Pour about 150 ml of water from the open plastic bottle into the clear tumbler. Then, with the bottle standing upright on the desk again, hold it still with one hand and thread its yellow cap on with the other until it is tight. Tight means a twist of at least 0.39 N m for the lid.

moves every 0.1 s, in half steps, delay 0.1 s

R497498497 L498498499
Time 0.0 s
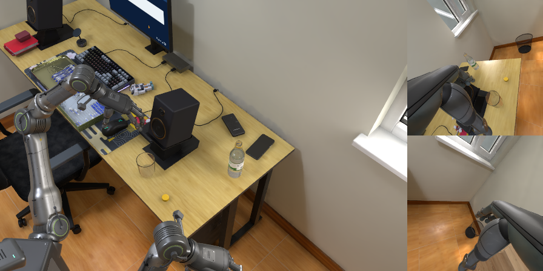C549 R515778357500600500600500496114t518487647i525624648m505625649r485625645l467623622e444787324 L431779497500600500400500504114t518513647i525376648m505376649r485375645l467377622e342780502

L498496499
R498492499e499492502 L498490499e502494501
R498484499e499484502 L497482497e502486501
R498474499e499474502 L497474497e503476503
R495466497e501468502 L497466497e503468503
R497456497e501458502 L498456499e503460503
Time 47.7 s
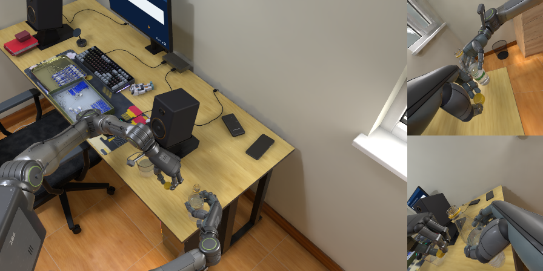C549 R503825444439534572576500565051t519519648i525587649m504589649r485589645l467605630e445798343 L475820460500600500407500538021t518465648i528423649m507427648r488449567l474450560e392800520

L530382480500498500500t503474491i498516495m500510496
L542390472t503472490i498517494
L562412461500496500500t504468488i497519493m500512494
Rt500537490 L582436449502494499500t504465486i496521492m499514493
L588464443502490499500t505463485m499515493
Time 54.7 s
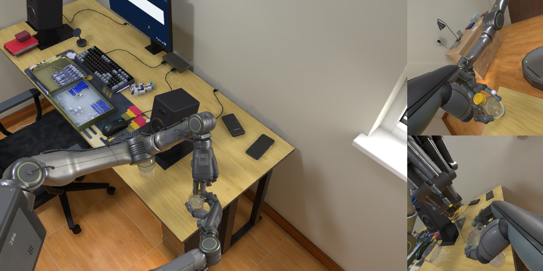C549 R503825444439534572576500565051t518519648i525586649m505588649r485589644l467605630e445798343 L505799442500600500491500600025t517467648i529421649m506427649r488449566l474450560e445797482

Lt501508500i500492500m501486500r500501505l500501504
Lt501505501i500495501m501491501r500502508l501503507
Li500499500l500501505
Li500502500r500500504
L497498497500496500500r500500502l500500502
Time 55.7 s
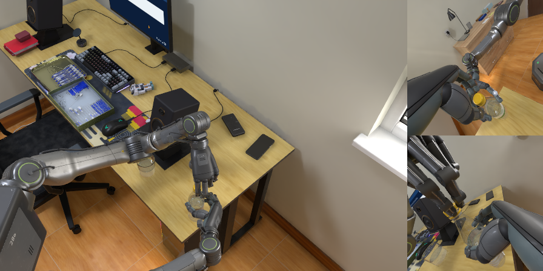C549 R503825444439534572576500565051t517519648i525586649m505588649r485589644l467605630e445798343 L505799443500600501468499595041t518474648i528415649m507414649r488451577l474453569e441799486

L493498498499398498500r500501501l500501501
L495498495499398498500
L495496495499400498500
L495498495499410498500
L497496495499424498500
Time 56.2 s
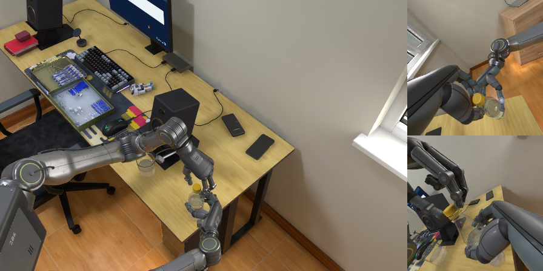C549 R503825444439534571576500565051t517519648i525586649m505588649r485589644l467605630e445798343 L504799443500600501411499546041t518474648i528415649m507414649r488452578l474454571e435805489

L497498495500452500500
L497496497500476500500
hold
hold
hold
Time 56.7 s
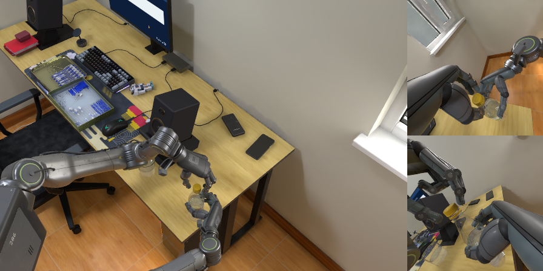C549 R503825444439534571576500565051t517519648i525586649m505588649r485589644l467605630e445797343 L503799442500600500401500512041t518474648i528415649m507414649r488452579l474454571e438809483

Lt500497500i500502500m500502500
Lt500494500i500506500m500505500
Lt500494500
Lt500494500i500506500m500505500
Lt500495500i500506500m500505500
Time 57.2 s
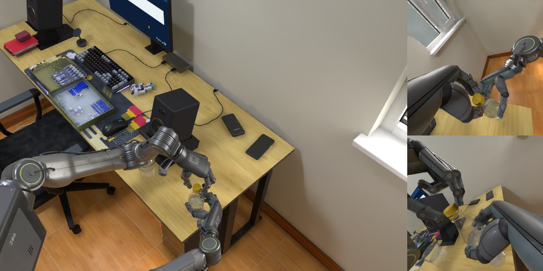C549 R503825444439534571576500565051t517519648i525586649m505588649r485589644l467605630e445798343 L503799442500600500401500512032t518469648i528420649m507419649r488452579l474454571e438809483

Lt500495500i500506500m500505500
Rt501538490 L499498498502504499500t500500499i500501500m500505500
L499498498502524499500t501491498i499505499m500503499
L498500499500546500500t502476492i498511496m500509496r500500497l501499497
L498500499501572502500t503465487i497517494m499513493
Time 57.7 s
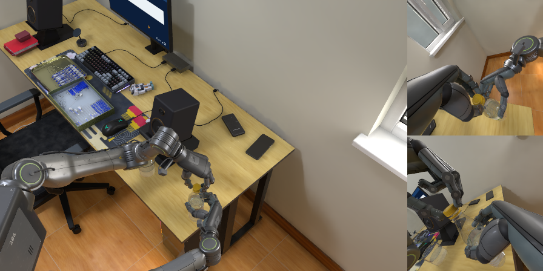C549 R503825444439534572576500565051t517519648i525586649m505588649r485589644l467605630e445798343 L504799442500600501401500516026t518467648i529424650m507424649r488452579l474454571e438809484

L496498499500590500500t503463485i497519493m499515493r500500496l501499497
L498496499498600501500t503463485i497520493m499516493r500500497l501499497
L498496499498604501500r500500497
L499496498498604501500r500500497l500499497
L497496497498604501500r500499497l500500497
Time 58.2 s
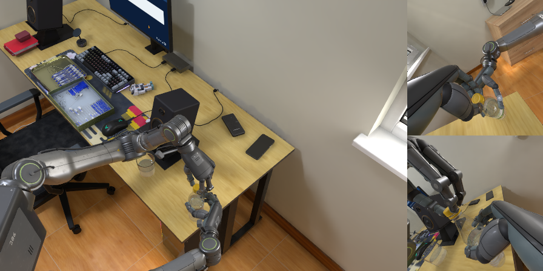C549 R503825444439534572576500565051t518519648i525586649m505588649r485589644l467605630e445798343 L503799442500600501431499573021t519464648i529424649m506424648r488452573l475452566e436803490

L497496497498592501500
L497496497498576501500r500499497l500499497
L497496497500548500500
L497496497500524500500t503464485r500499497l500499498
hold
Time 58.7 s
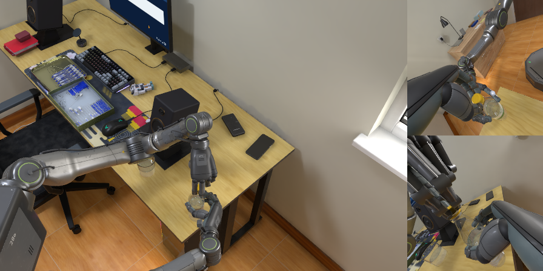C549 R503825444439534572576500565051t517518648i525586649m505588649r485589644l467605630e445798343 L504799442500600500488500599021t519464648i529425649m506424648r488451569l474451562e444799483

hold
Lr499498499l500499499
Lt502472490i497515495m501512495r500499499
Lt500490498i499505499m500504499l501500500
Lt500501500i500499500m499500500r500501501l500501501
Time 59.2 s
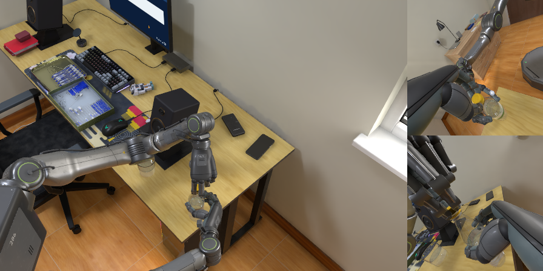C549 R503825444439534572576500565051t517518648i525586649m505588649r485589644l467605630e445798343 L504799442500600500492500600022t518464648i529425649m506424648r488449567l474450560e444798483

Lm499499500r500501501
Li500499500
Lt500500499i500499500m500499500
Rt502538490m500489498 Lt500502500i500497500m500497500
Lt500506500i500493500m501492500r500501502l501500502
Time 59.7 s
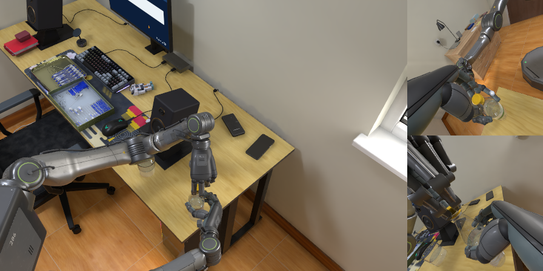C549 R503825444439534572576500565051t517519648i525586649m505588649r485589644l467605630e445798343 L503799442500600500492500600027t518467648i529422650m506422649r488450568l473451561e444798482

Lt500508500i500493500m501491500r500500504l500500504
Lt500505500m501495500r500501504l501502506
Lm501499500r500501507l500501504
Ll501502504
L498498499500496500500r500500505l501501503
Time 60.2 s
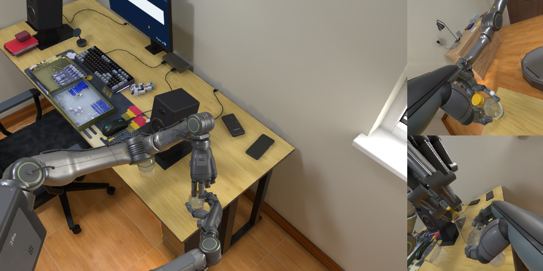C549 R503825444439534572576500565051t517519648i525586649m505589649r485589645l467605630e445798343 L503799442500600500492500600042t518474648i529415650m507414649r488452573l474453567e444798483

L498498499500478500500l501501503
L498498501502454499500
L498498501502426499500
L498498501499408498500r500500501
L497496497499400498500
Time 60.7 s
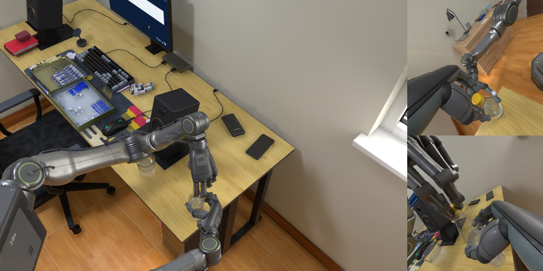C549 R503825444439534572576500565051t517519648i525586649m505589649r485589645l467605630e445798343 L504799443499600501469499595041t518474648i529415650m507415649r489452578l475454570e441800486

L497496497499396498500
L499496496499396498500
L499498496499398498500
L499498496499408498500
L497496497499424498500
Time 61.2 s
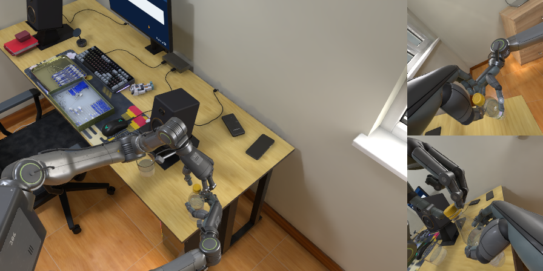C549 R503825444439534572576500565051t517519648i525586649m505589649r485590645l467605630e445798343 L504799443499600501411499546041t518474648i529415650m507415649r489452579l475454571e435806489

L497496497499452498500
L497496497502476499500
L498498499
hold
hold
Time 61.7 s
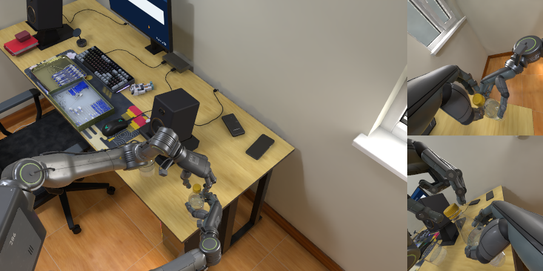C549 R503825444439534571576500565051t517519648i525586649m505589649r485589645l467605630e445798343 L504799442501600500401501511041t518474648i529415650m507415649r489452579l475454571e438809483

Lt500498500i499503499m500501500
Lt500495500i499507499m500504500
Li500506500
Lt500496500m500504500
Lt500496500i500504500m500504500
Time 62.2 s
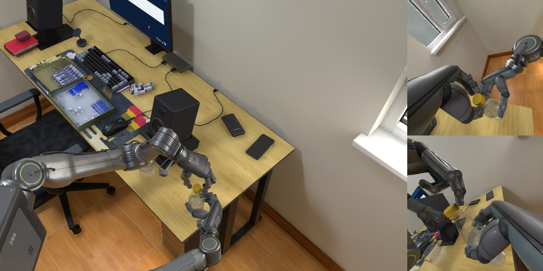C549 R503825444439534572576500565051t517519648i525586649m505589649r485589645l467605630e445798343 L504799443500600501401500511033t518470648i528420649m507418649r489452579l475454571e438809483

Lt500496500i500505500m500504500
Lt500496500i500505500m500504500
Lt500501500i500500499m500504500
L498498499500504500500i500499500m500504501
L498498499500524500500m500504501
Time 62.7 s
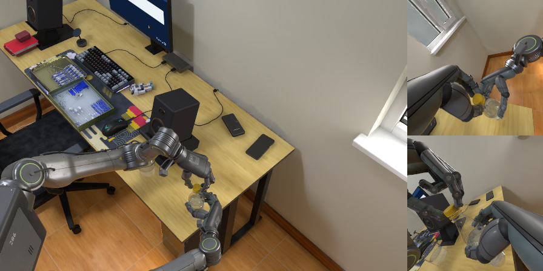C549 R503825444439534572576500565051t517519648i525586649m505589649r485589645l467605630e445798343 L504799442500600501401500511026t518468648i529423650m507423649r489452579l475454571e438809483

L498498499500548500500t500491498i499505499m500502499r500500499
L498498499500574500500t502478494i498512497m500508496r500500497l500499497
L498498499500590500500t503466488i497517494m500513493r500500496l501500497
Rt503538490i500480495m500488497r500494499 L498496499498600501500t503463485i497520493m499516492l501499497
L497496497498604501500t503463485m499517492r500500497l501499497
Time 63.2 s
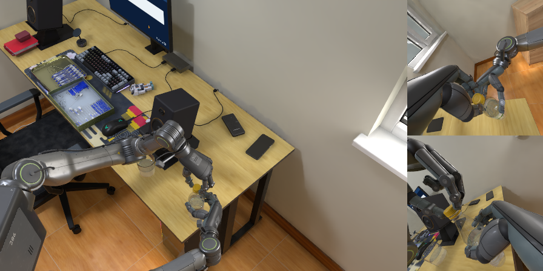C549 R503825444439534572576500565051t517519648i525586649m505589649r485589645l467605630e445798343 L504799443500600502412499548023t519465648i528424649m507425649r489452576l475453568e436806489

L497496497498606501500r499500497
L497496497498604501500r499500497l500500497
L497496497498592501500r500500497l500500497
L497496497498576501500r500499497
L497494497500550500500r500499497l500499497
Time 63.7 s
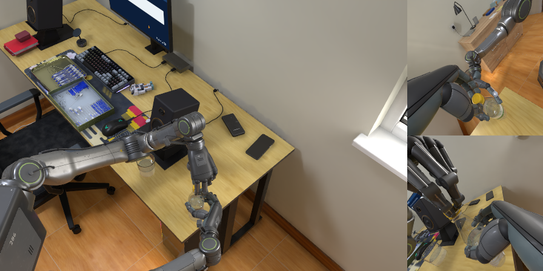C549 R503825444439534572576500565051t518519648i526586649m505588649r485589645l467605630e445798343 L504800442500600501470499596021t518465648i528425649m506426648r488452572l475452564e441800486

hold
Lm500516493r500499497
Ll500499499
hold
Lt502472490i498515495m500512495r500499499
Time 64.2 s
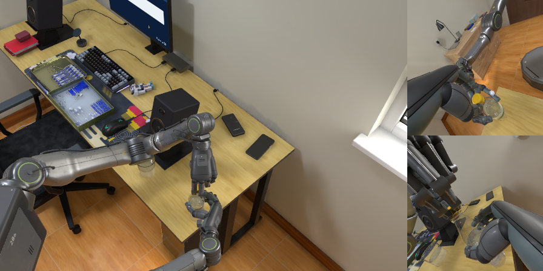C549 R503825444439534572576500565051t518519648i526586649m505588649r485589644l467605630e445798343 L504800442500600500492500600021t518465648i528425649m506426648r488451567l474451561e444798482

Lt500490498i499505499m500504499r500500501
Lt500501500i500499500m500499500l500501501
hold
Li500499500
L498498499t500500499i500499500m500499500
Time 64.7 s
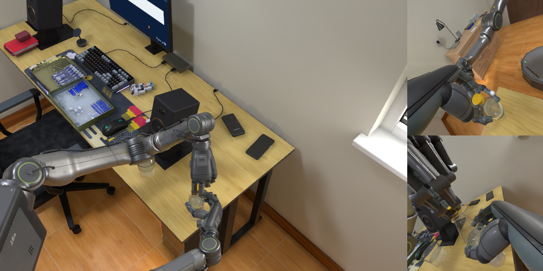C549 R503825444439534572576500565051t518519648i526586649m505588649r485589644l467605630e445798343 L504799442500600500492500600026t518467648i529423649m506424649r489451568l474451561e444798482

Lt500502500i500497500m500497500
Lt500506500i500493500m500493500r500501502l501500502
Lt500507500i500493500m501490500r500500504l501501504
Lt500505500m501494500r500501504
Lt500501500l501503504
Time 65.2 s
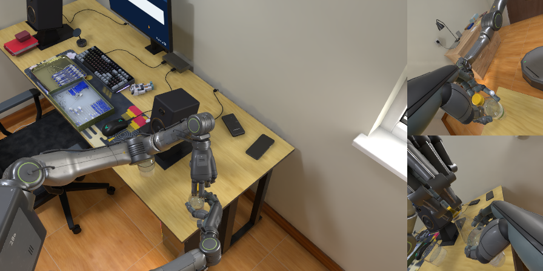C549 R503825444439534572576500565050t518519648i526586649m505589649r485589645l467605630e445798343 L504799442500600500492500600038t518472648i529417649m507417649r489451570l474452563e444798482

Lr500500502l501502504
L498496499500496500500r500500502
L498496499500476500500r500500502
L498496499500452500500r499500502l500500502
L496498499499426498500r499500502
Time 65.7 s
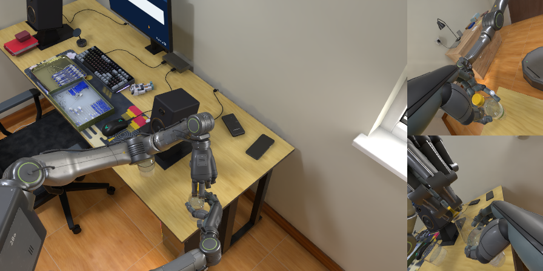C549 R503825444439534572576500565050t518519648i526586649m505589649r485589645l467605630e445798343 L504799442500600500488500599041t518474648i529415649m507415649r489452574l475454569e444799483

L496498499499410498500r500500502l500499501
L497498497499400498500r500500502l500499501
L497496497499398498500r500500502
L499498496499396498500
L497498497499398498500
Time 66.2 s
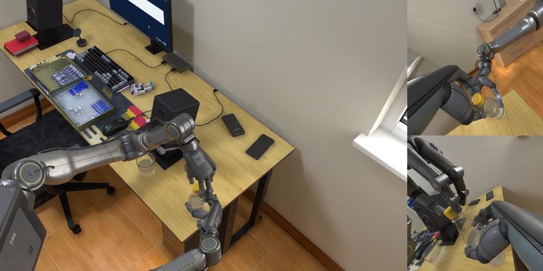C549 R503825444439534571576500565050t518519648i526586649m505588649r485589645l467605630e445798343 L504799442500600501430499571041t518474648i529415649m507415649r488452577l474454571e436803490

R493496496 L497496497499408498500
L497496497499424498500
L497496497500450500500
hold
hold
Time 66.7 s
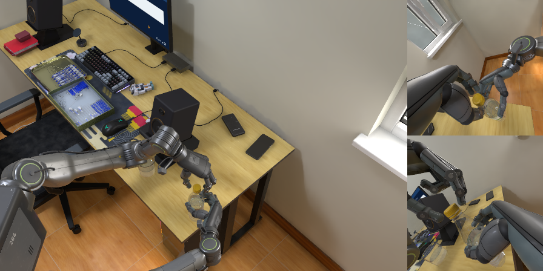C549 R503825444439534571576500565050t518519648i526586649m505588649r485589645l467605630e445798343 L504799442501600499401501515041t518474648i529415649m507415649r488452578l474453571e437809484

Rt504538490
hold
Lt500499500i500503500m500501500
L498498499t500496500i500506500m500505500
Lt500496500
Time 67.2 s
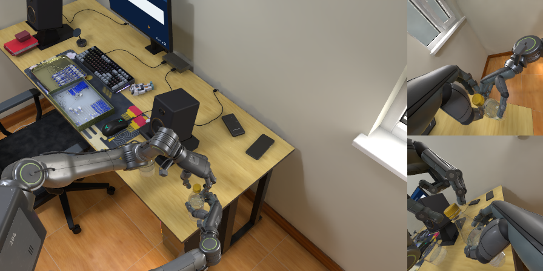C549 R503825444439534571576500565050t518519648i526586649m505588649r485589644l467605630e445798343 L504799442500600500401500511040t518473648i529415649m507415649r488452578l474453571e438809483

Lt500496500i500506500m500505500
Lt500497500i500506500m500505500
Lt500497500i500506500m500505500
Lt500496500i499501499m500505500
Lt500499500m500505500
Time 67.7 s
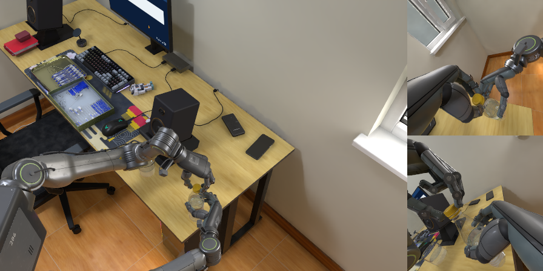C549 R503825444439534571576500565050t518519648i526586649m505588649r485589644l467605630e445798343 L504799442500600500401500512027t518468648i529424650m507423649r488452578l474453571e438809483

Lt500493499i499506499m500503499
Lt502480494i498514497m500509496r500500497l501500497
L497496497500502500500t502473491i498517495m499512494
L497496497502516499500i498515495r500500496l501499497
L498496499502530499500t502474492i498516495m499513495r500500497l501499497
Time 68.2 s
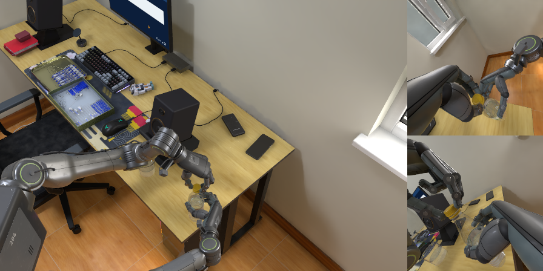C549 R503825444439534572576500565050t519519648i526586649m505588649r485589644l467605630e445798343 L504799442500600500401500512023t518466648i528425650m507425649r488452576l475453569e438809483

L498496499500540500500t503473491i497517495m500514495r500500497l501499497
L498496499500544500500t503469489i496519494m500515494r500499497l500499497
L498496499500546500500t504465486i496520492m500516492r500499497l500500497
L498496499500546500500t504463485i496521492m500517492r500499497l500500497
L496496499498546501500r500499497l500499497
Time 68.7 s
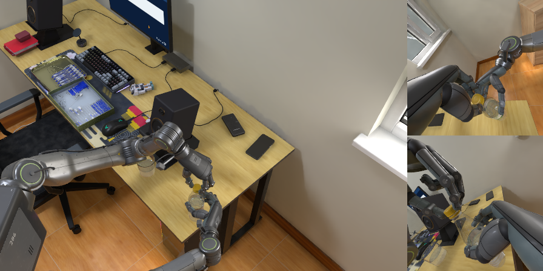C549 R503825444439534572576500565050t519519648i526586649m505588649r485589644l467605630e445798343 L504799442500600501408500538022t518465648i528426650m507426649r488451571l475452564e436807488

L496496499498546501500r500499497
Rt502538490i498480494 L498496499500546500500
L497496497500546500500r499499498l500499499
L497496497500546500500
L497496497500546500500
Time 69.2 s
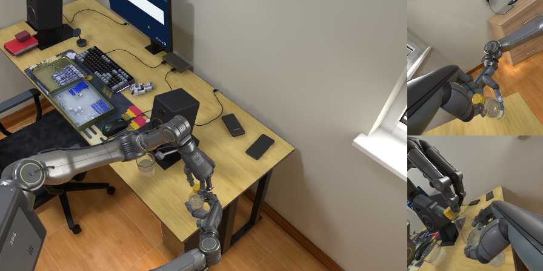C549 R503825444439534572576499565051t519518648i525585649m505588649r485589644l467605630e445798343 L504800442500600501426499567021t521465648i528425650m507427649r488450567l474451561e435804490

L496496499500546500500t498463485m499515493
L495496497500548500500
L495496497500548500500
L497496497500548500500t494464485r500499500
L497496497500548500500
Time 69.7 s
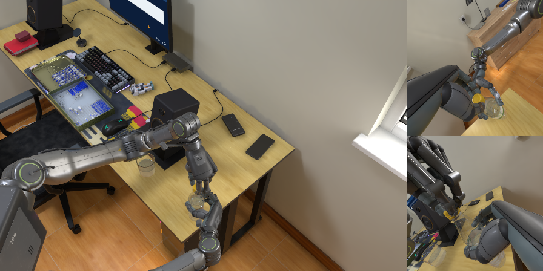C549 R503825444440534572577499564051t519518648i525585648m504588649r485588644l467605630e445799343 L504800443500600501453500588020t525465648i528425650m506428648r488449567l474450561e438801489

L495494497500546500500
L495494497500538500500t490465485i497523491
L495494497500528500500
Rt501540490i499482496m501490499 L495496497500522500500t487465485m501512494
L495496495502520499500
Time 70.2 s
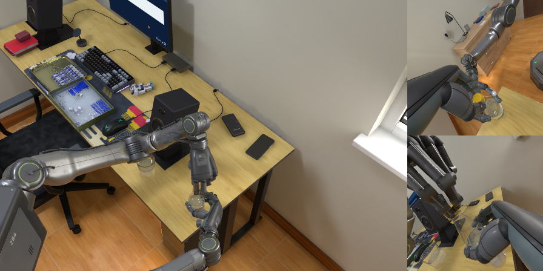C549 R504825444440534573577499564051t519517648i525584648m504587648r485588644l467605630e445799343 L504800443500600500479500598020t526464647i528424650m505429648r488449567l474450561e442799485

L495496495502520499500
L495496497502518501500t485465485
L495496497501514502500
R495496495500500500500 L498498499500496500500
Lt486465484
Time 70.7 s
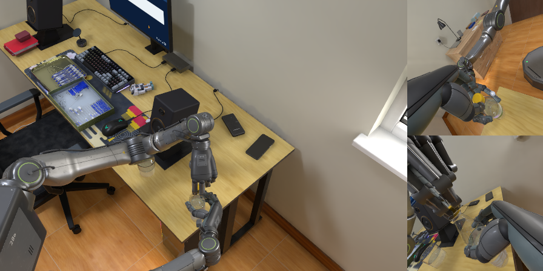C549 R504825444440534573577499564048t518519648i525583648m505586649r485589644l467605630e445799343 L504799442500600500490500600020t524465648i528424650m505429648r488449567l474450561e444799483

hold
hold
hold
L496498499502504499500t496477492i499515495m501509496
Lt499494499i500503499m500502499
